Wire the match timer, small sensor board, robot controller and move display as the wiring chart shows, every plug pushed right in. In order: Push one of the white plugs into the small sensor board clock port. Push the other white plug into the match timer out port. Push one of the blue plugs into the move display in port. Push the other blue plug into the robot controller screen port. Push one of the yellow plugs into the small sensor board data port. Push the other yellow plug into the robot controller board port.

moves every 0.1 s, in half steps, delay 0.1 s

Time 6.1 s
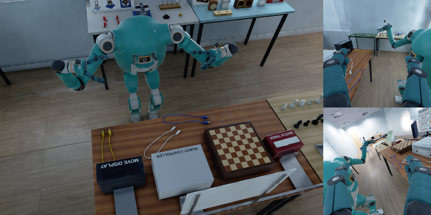C550 R430710491600507502499534406126t500425646i512574647m488574647e373774523 L564715520407506465465504594126t500575645i512426647m488426647e601772582

hold
B502502500
B506506500
B512512499
B518518499
B524524498
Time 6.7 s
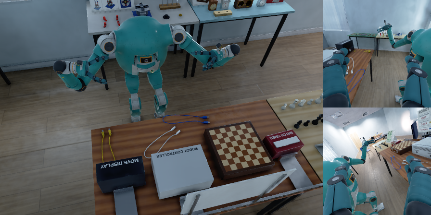C550 R434710489600507502499534406126t500425646i512574647m488574647e376774521 L568715517407506465465504594126t500575645i512426647m488426647e604772580

B529528498
B532532498
B534534498
B536535498
B536535498
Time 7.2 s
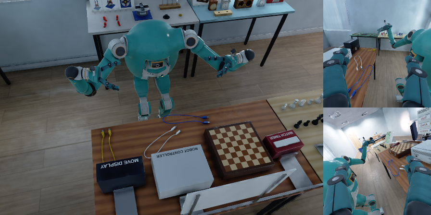C550 R453710477600507501498534406126t500425646i512574647m488574647e394774510 L587715505406506465466504594126t500575645i512426647m488426647e622772568

B535535497
B533533497
B530530498
B526525499
B521520499
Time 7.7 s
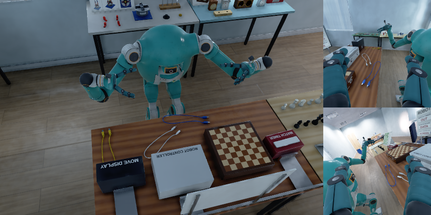C550 R476710463600507500498534406126t500425646i512574647m488574647e419774496 L610715490406506466466504594126t500575645i512426647m488426647e647772551

B515515499
B509510499
hold
hold
hold
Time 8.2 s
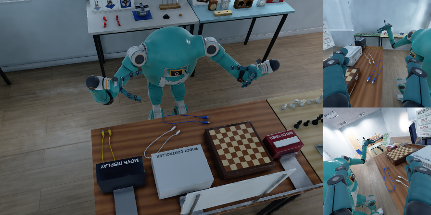C550 R481710460600507500497534406126t500425646i512574647m488574647e424774493 L615715486406506467467504594126t500575645i512426647m488426647e653772548

hold
hold
hold
hold
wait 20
R504500500496498500500
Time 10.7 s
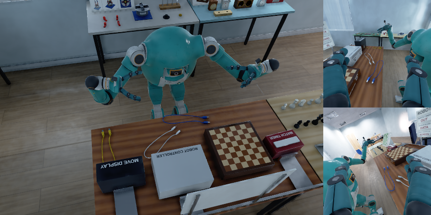C550 R481710460600507500497534406126t500425646i512574647m488574647e424774493 L615715486406506467467504594126t500575645i512426647m488426647e653772548

R508498499492498503500
R514498499488496503500
R518496499484494505500e501488486
R524496498478490505500e501484482
R528496498472488508500e505480478
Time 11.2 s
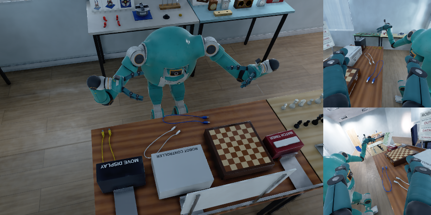C550 R484709460599510503500524403126t500425646i512574647m488574647e425773491 L615715486406506467467504594126t500575645i512426647m488426647e653772548

R534496500468488508500e508478473
R538494500464486508500e508474469
R540494501458484509500e508472467
R542494501454482509500e510466465
R546496503451480511500e510462465
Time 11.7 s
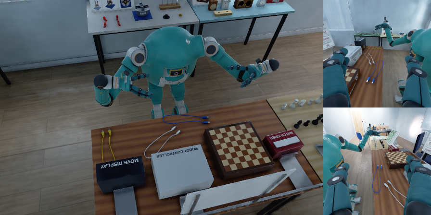C550 R494708460597521511513491401126t500425646i512574647m488574647e426766483 L615715486406506467467504594126t500575645i512426647m488426647e653772548

R548496503449476511500e510458465
R548498503445474512500e512454465
R546500503443472512500e512452465
R546500505439470512500e510446467
R544502503439468512500e510444469
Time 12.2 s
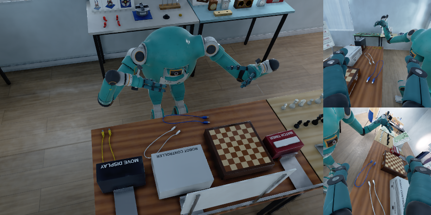C550 R506708461590540518538449423126t500425646i512574647m488574647e429754474 L615715486406506467467504594126t500575645i512426647m488426647e653772548

R540504503437464512500e510440471
R536506502437462514500e508438475
R534506498435460514500e509434477
R530508496435458514500e507434482
R524510492437456516500e507432486
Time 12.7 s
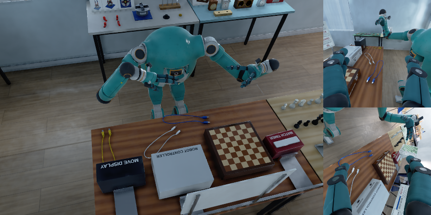C550 R517711461575565517566426488126t500425646i512574647m488574647e432734465 L615715486406506467467504594126t500575645i512426647m488426647e653772548

R517508491439456516500e503432492
R511508487441454518500e500434496
R503508484443452520500e498434500
R497506480445452522500e500436502
R493504478447452521500e495434508
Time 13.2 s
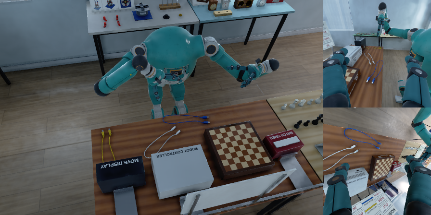C550 R519713457556583505569451554126t500425646i512574647m488574647e433716464 L615715486406506467467504594126t500575645i512426647m488426647e653772548

R488504477451452523500e491440511
R480502473455454523500e493444514 Le500498500
R476500471459454525500e491448517
R470498472464456526500e489452519
R468494474468456526500e487454521
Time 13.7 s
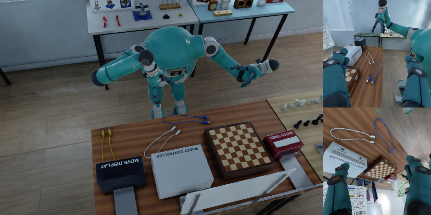C550 R513714449536593489543494590126t500425646i512574647m488574647e431702468 L615715486406506467467504594126t500575645i512426647m488426647e653772548

R464494474471458524500e487456523
R462494474473460524500e484462525
R460492476477462523500e487466523
R461492478481464523500e487470523
R459492479483468523500e487472523
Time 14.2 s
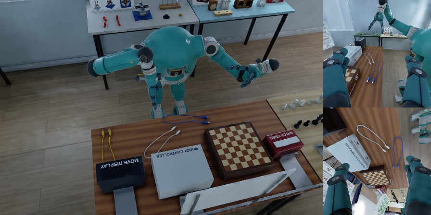C550 R503712443522595479510519598126t500425646i512574647m488574647e428693473 L615715486406506467467504594126t500575645i512426647m488426647e653772548

R459492481485470521500e489476521
R461492484487472519500e487480521
R465494486491474519500e487484519
R465494488493476516500e489488517
R469494490495480514500e489488517
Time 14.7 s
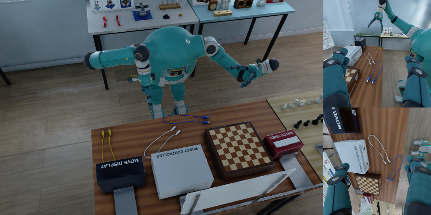C550 R492711439511596473479529593126t500425646i512574647m488574647e424687479 L615715486406506467467504594126t500575645i512426647m488426647e653772548

R471496492495482512500e491490515
R476496494495484510500e493492512
R480498495497488510500e495494510
R486498495499492508500e497494508
R490498497500494504500
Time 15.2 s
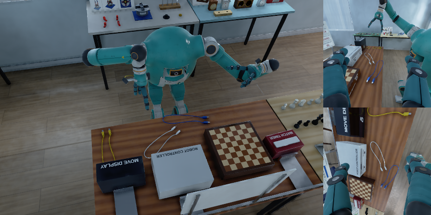C550 R485710437504595470462529588126t500425646i512574647m488574647e422685483 L615715486406506467467504594126t500575645i512426647m488426647e653772548

R494498498500496502500
R496500500
hold
hold
R504502500500498500500t500501500i500499500m500499500 L498498498503498508500t500498500i500502500m500502500
R506506500t500510500i500490500m500490500 L496496494507496516500t500490500i500510500m500510500
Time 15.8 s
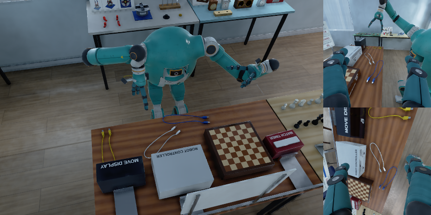C550 R484709436504595470460529587126t500425646i512574647m488574647e421685483 L615715486406506466467503594126t500575645i512426647m488426647e652773548

R512514501502498502500t500512500i500488500m500488500 L493492490514496529500t500488500i500512500m500512500
R516520501504496502500t500511500i500489500m500489500 L489488489521498541500t500489500i500511500m500511500
R522526501504494500500t500508499i500490499m500490499 L487488487527504548500t500492500i500511500m500511500
R528532502502494500500t500506500i500489500m500489500 L485486487531512552500t500494500i500511500m500511500
R532538504502494500500t500506500i500489500m500489500 L483486489535522552500t500495500i500511500m500511500
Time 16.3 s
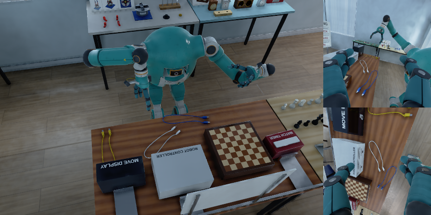C550 R488714437504596472457527586103t500439646i512559647m488559647e423685481 L613712484408484465468479592103t500561646i512440647m488440647e647779549

R536542504502494500500t500506500i500488500m500488500 L484488493537530550500t500494500i500511500m500511500
R538544502502494500500t500507500i500489496m500489496 L486488495537536548500t500493500i500511496m500511496
R538546502502494500500t500508500i500489492m500489492 L488490495539540544500t500492500i500511492m500511492
R538546504500492498500t500508500i500487485m500487485e515504485 L488490495541542539500t500492500i500513486m500513486
R540546505500492498500t500509497i500488487m500488487e517502485 L488492495540544537500t500491497i500512487m500512487
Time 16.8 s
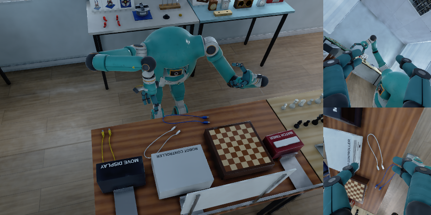C550 R499726437506597474452525584072t500450646i512539641m488539641e428688476 L608708482415452481517439578073t500550646i512461642m488461642e639786546

R540546505502494500500t500509493i500489491m500489491 L490492495542546535500t500491493i500511491m500511491
R540550503504494500500t500509490i500490497m500490497 L490494495544546533500t500491490i500510496m500510496
R542550501504494500500t500512486i500489499m500489499 L490494495546546531500t500489487i500510499m500510499
R540548503504494500500t500511490i500495500m500495500 L488494493548546529500t500489490i500505500m500505500
R540548503506492502500t500509494i500495500m500495500 L490494493550546527500t500491493i500505500m500505500
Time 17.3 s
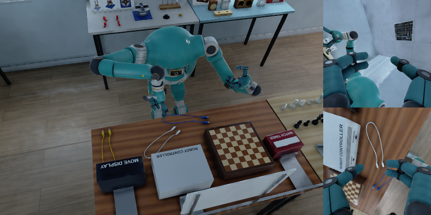C550 R509738438507597477447524582043t500464636i512524631m488524631e433690471 L606706480426434490559428537043t500537636i512476630m488476630e636788546

R540548503508492501500t500506498 L489496491550544525500t500493497i500504500m500504500
R540548503508494503500t500505499 L489498491552544525500t500495499i500503500m500503500
R540548503508494503500t500505500e539510477 L489498491554542525500t500494500
R540548503508494503500t500504500 L489500489556542522500t500496500
R538548502510494503500t500508498i500495498m500495498 L489502487556540522500t500492498i500505498m500505498
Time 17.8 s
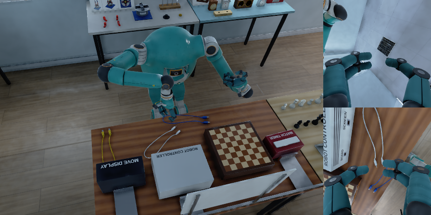C550 R520751439506599484442516580027t500475629i512519630m488519630e444693464 L603705478438423484578443475026t500525629i512481630m488481630e638789552

R538550502510494503500t500501500i500499500m500499500 L491502487558538522500t500498500i500501500m500501500
R538548502510494503500t500506497i500495498m500495498 L489502487558538522500t500495498i500505498m500505498e535474540
R536546504510494503500t500501501i500502501m500502501 L487504487560536522500t500500501i500498501m500498501
R532542502508494501500t500501501 L487506487562534524500
R528540502508494501500 L487510487562532524500
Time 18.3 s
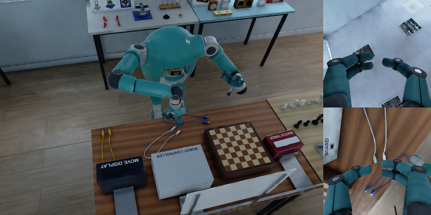C550 R531765439503600495436506577017t500481628i512516630m488516630e458701457 L600706473446426460566492425018t500519628i512484630m488484630e647781563

R524536502506496502500 L487510485562530524500
R520532503506496502500 L487512485564526522500
R516526501504496500500 L487512487566524522500
R512524499504496500500 L487514487566520522500
R508520499e512506497 L485516487564518522500
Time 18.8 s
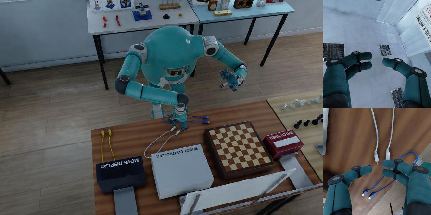C550 R536773440502600500434501575020t500481629i512518630m488518630e463706455 L597709469447443437543546422020t500520629i512482630m488482630e655772569

R506514500 L485518489566514522500
R504506502 L487520489568512524500
R500504502 L487522489570510524500
R500502500 L487522491570508524500
L488524493570504524500
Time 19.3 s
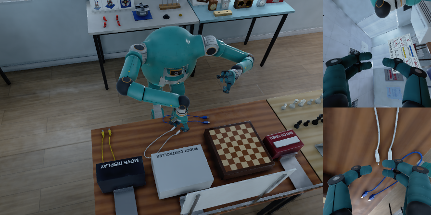C550 R538776440502600501433500574020t500481629i512518630m488518630e465707454 L593715465447478418520591462020t500520629i512482630m488482630e664755571

L490524493570500524500e520434473
L490524493568494522500e518432467
L492526495567490520500
L492526497565486518500
L492524499563482516500
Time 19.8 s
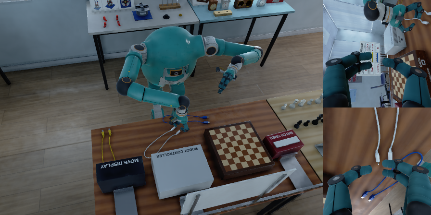C550 R538776440502600501433500574020t500481629i512518630m488518630e465707454 L590723464449521416499597525020t500520629i512482630m488482630e669735564

L496522498557480512500
L500520500551478511500
L500518500547476509500
L500518500546476505500
L500518502550472503500
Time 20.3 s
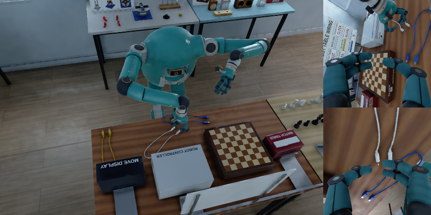C550 R538776440502600501433500574020t500481629i512518630m488518630e465707454 L590730464462558428476569569020t500520629i512482630m488482630e668716549

L500518502552466503500
L502520504554460499500
L504520506554456493500
L506518506547452487500
L508516505541454483500
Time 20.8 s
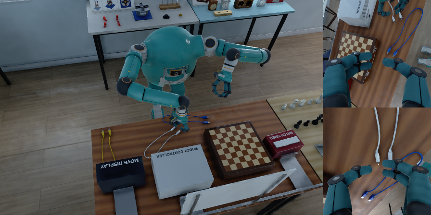C550 R538776440502600501433500574020t500481629i512518630m488518630e465707454 L591736466483588455449531580020t500520629i512482630m488482630e659715523

L508512503529464486500e464476446
L504508504517476489500e480472473
L502504502508488494500e489480489
hold
hold
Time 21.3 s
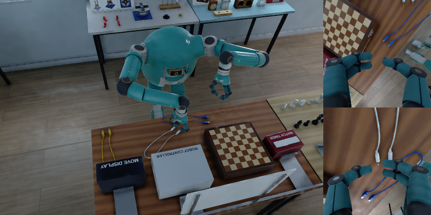C550 R538777440502600501433500574020t500481629i512518630m488518630e465707454 L593738467501596471433523571020t500520629i512482630m488482630e654710515

hold
hold
hold
hold
R498516498500496500500
R496532494502492500500
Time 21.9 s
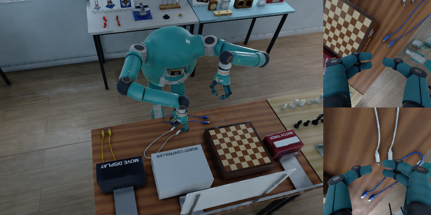C550 R538777440502600501432500573020t500481629i512518630m488518630e465707454 L593738467501596471433523571020t500520629i512482630m488482630e654710515

R495548492502492500500
R495552492500492500500
R498546496500494500500
R500534498500496500500
R502524498e504504500
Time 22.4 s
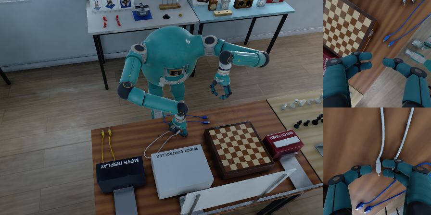C550 R537789438502600502427499569020t500481629i512518630m488518630e465715453 L593738467501596471433523571020t500520629i512482630m488482630e654710516

R506516496e506500500
R508510494
R508510494
hold
Rm500501501 L500500500
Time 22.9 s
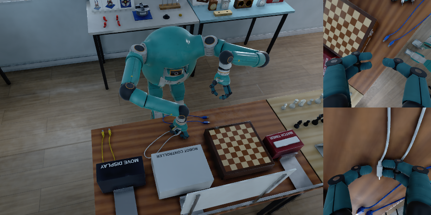C550 R538791437501600503427499569020t500481629i512518630m488518630e468715453 L593738467501596471433523571020t500520629i512482630m488482630e654710515

hold
hold
Rt500504501i500496501m500496500
Rt500505501m500495500
Ri500495500m500495500
Rt500503500i500495500m500495500
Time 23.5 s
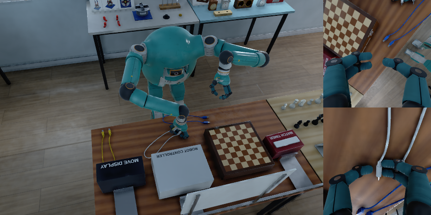C550 R538792437502600502427500569013t500484629i512515631m488515631e468715453 L593738467501596470433523571020t500520629i512482630m488482630e654710516

Rt500503500i500495500m500495500
Ri500495500m500495500
Rt500498500i500498500m500499500
Rt500501499i500498499m500498499
Rt500504498i500497498m500496498
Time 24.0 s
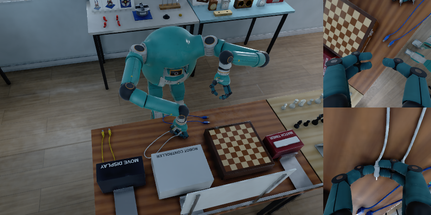C550 R538791437502600502427500569007t500486630i512511631m488511631e468715453 L593738467501596471433523571020t500520629i512482630m488482630e654710516

Rt500506497i500495498m500495497
hold
hold
Rt500505498m500495498
hold
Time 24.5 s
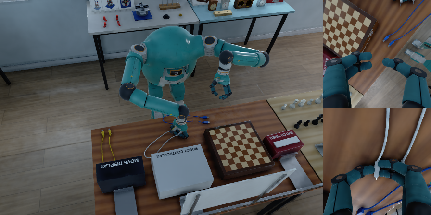C550 R538792437502600502427500569006t500487629i512510630m488510630e468715453 L593738467501596470433523571020t500520629i512482630m488482630e654710516

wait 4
R500494498500502500500 L496504498e498496498
R498486496498506498500 L488508497502498500500e496488494
R489466489494516498500 L473514492502498502500e487486483
R479450481492528499500 L457522487502498504500e476496469
R466440470488540495500 L441532482502498504500
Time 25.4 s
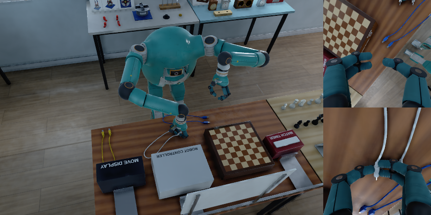C550 R537788436502600500431502573006t500487629i512510630m488510631e466713453 L590740466501596471432522570020t500520629i512482630m488482630e653708514

R455436461483550491500 L428538477500498506500
R447436453479558487500 L416544473501498508500
R443436448479560485500 L412548474501498508500
R441442448481558483500 L412550474504498504500
R440448446485558483500 L414548473508498501500
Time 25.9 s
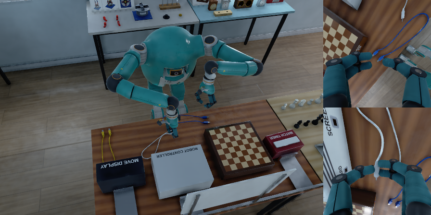C550 R525771425508598482472519594006t500487629i512510630m488510631e451704458 L570751460497596473430517569020t500520629i512482630m488482630e640714499

R438450444489558483500e454476525 L416548471514498501500
R436450440491560483500 L418550471518498499500
R434452440495562484500 L420552473520498497500
R434454440499564484500 L422550475522498495500
R442460446499558484500 L430548476520496495500
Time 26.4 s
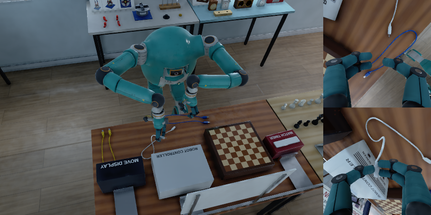C550 R508757410509594468529529591006t500487629i512510630m488510631e438699465 L548764453498599487428508569020t500520629i512482630m488482630e617721486

R453466455499550484500 L441544480516496497500
R462474464497544486500 L457538485512498497500
R470482472495536488500 L471530490508500499500
R481490483495526492500 L484520495
R489494491498516494500 L492514499500500500500
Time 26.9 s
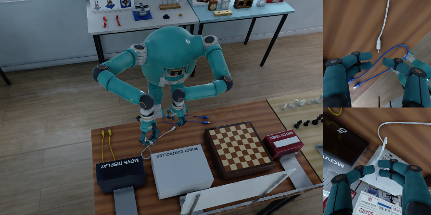C550 R495749398507593463570522568006t500487629i512510630m488510631e434698467 L534775449502600502427500568020t500520629i512482630m488482630e599726481

hold
hold
hold
R500500500
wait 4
L498516496e498500500
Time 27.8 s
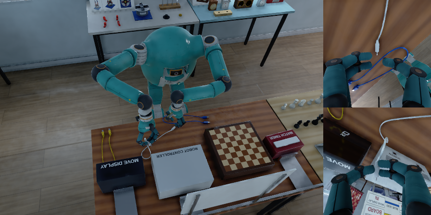C550 R494748397506592461575521563006t500487629i512510630m488510631e434698467 L533777448502600502427500568020t500520629i512482630m488482630e597727481

L494532492500498500500
L489546489
L487552489
L491548491500498502500
L496536494
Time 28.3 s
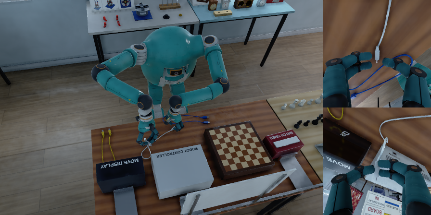C550 R494748397506592461575521563006t500487629i512510630m488510631e434698467 L531786446502600502426500568020t500520629i512482630m488482630e595730481

L500526498
L500520500
hold
L500504500
hold
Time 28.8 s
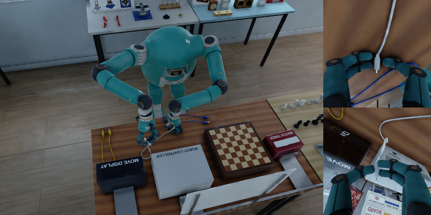C550 R494748397506592461575521563006t500487629i512510630m488510631e434698467 L531792446502600502426500567020t500520629i512482630m488482630e594734481

hold
Lt500495501i500504501m500505501
hold
Lt500495500m500505500
Lt500496500i500505500m500505500
Li500505500m500505500
Lt500497500m500505500
